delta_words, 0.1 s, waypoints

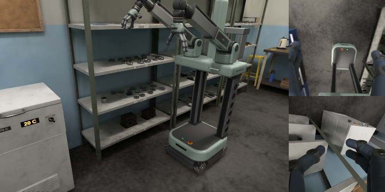R -139 89 1545, -48 84 -28, -42 -49 -76, 38, tips 0 -31 146, 12 24 147, -12 24 147. L 199 181 1220, 0 100 0, -64 0 77, 126, tips 0 75 145, 12 -74 147, -12 -74 147. Camera 1442, 1 38 92, 100 -2 0

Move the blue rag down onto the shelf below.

R left 27 up 19 away 28 tipnear 13 cw 15 tipleft 1 close 16t500506499i500496499m500496499 L right 0
